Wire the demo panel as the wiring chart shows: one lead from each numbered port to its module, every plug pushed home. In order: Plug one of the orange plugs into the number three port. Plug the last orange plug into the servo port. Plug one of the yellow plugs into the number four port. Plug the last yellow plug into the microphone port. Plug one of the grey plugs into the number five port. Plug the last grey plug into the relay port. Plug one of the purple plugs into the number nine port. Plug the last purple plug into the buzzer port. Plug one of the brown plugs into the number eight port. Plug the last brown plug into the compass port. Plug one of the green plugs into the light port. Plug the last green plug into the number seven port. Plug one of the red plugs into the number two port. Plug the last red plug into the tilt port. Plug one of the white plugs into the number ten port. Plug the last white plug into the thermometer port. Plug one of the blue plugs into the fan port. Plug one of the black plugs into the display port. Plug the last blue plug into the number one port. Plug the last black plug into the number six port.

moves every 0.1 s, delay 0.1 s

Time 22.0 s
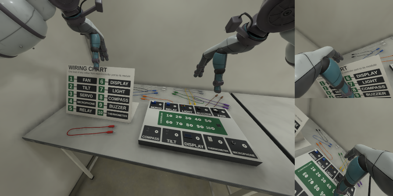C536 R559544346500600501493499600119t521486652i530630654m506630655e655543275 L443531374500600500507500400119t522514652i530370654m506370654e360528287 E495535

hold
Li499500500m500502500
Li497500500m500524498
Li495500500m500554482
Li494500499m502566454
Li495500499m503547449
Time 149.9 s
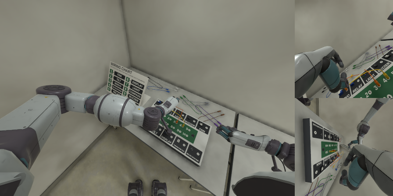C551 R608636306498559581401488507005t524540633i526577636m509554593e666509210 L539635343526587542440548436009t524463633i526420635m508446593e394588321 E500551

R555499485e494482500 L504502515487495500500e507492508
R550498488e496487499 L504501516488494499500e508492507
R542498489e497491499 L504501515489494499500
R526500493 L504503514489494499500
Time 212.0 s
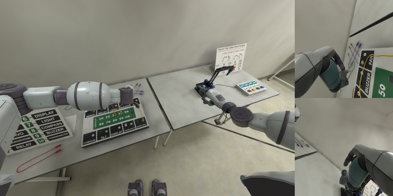C551 R590633363491576564466437570005t524540633i527577636m509554593e669550234 L454648377446580526467508406000t525459633i527433636m509444579e366573308 E500551

R470505503501494496500 L507511464507511514500e507510502
R471506503501494496500 L506521467507510513500e510516502
R471504504501494496500e496511517 L505528473507508512500e512520501
R471506503501494497500 L502533484504505507500e511520500
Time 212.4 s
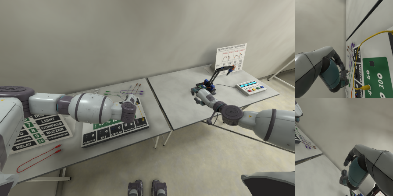C551 R578634364491576564456439566005t524540633i527577636m509554593e668557240 L456652363438566543451510414000t525459633i527433636m509444579e369577309 E500551

R471505503502494497500 L501528494501502503500t501493497i502507496e508515500
R471506502502494497500 L499518500t501492496i502508495e504508500
R472506502503494497500 L500509500t500495498i501505497
R472505503503494498500
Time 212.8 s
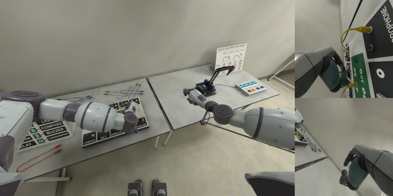C551 R566637365489575565448440560005t524540633i527577636m509554593e666562246 L457663359436560548446509416000t525459633i528433636m509444579e372584308 E500551

R472506502503494499500
R471505503504494499500
R470506503504494499500 Lt501495498
R469506503505494499500e490516518
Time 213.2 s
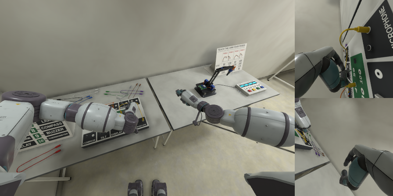C551 R554639366485572568442438553005t524540633i527577636m509554593e663569253 L457663359436560548446509416000t525459633i527433636m509444579e372584309 E500551

R469506503505494499500
R467506503505494500500
R466508502505494500500
R464507503505495501500
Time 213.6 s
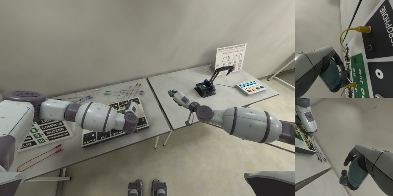C551 R541641368480567571437436543005t524540633i527577636m509554593e659577260 L457664360436560548446509416000t525459633i527433636m509444579e372584309 E500551

R462507504506495501500e482525520
R457508504506495502500e479527523
R454509505506495502500
R456508504
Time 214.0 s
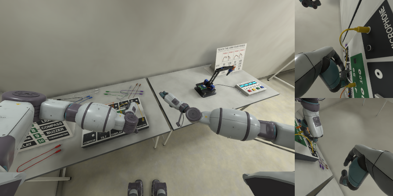C551 R525644369474561575435432533005t524540633i527577636m509554593e651587268 L457664359436560548446509416000t525459633i527433636m509444579e372584309 E500551

R463507503502498501500
R476504502
R489502500501500500500
R498500500
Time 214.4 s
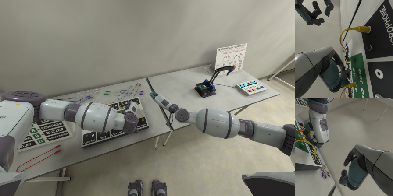C551 R509646370470558576435429528005t524540633i527577636m509554593e643597275 L457663359436560548446509416000t525459633i527433636m509444579e372584308 E500551

hold
hold
hold
hold
L502502500500500502500
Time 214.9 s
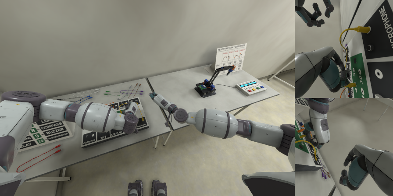C551 R509646371471557577435429528005t524540633i527577636m509554593e642597275 L457663359436560548446509416000t525459633i527433636m509444579e372584308 E500551

L504504499500500503500
L504505499
L501504500
L500504500
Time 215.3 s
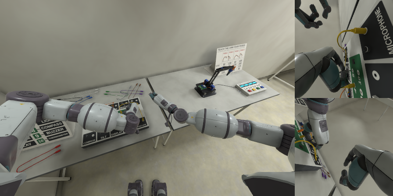C551 R509646371471557577435429528005t524540633i527577636m509554593e642597275 L458665359434559548446508416000t525459633i527433636m509444579e374585309 E500551

L500504499
L501504499
L501503500
L501503500
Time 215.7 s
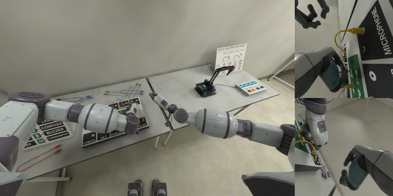C551 R509646371471557577435429528005t524540633i527577636m509554593e642597275 L458666359434559548446508416000t525459633i527433636m509444579e375586309 E500551

hold
Li501506496
Lt501493497i501507496
Lt501492496i501508495
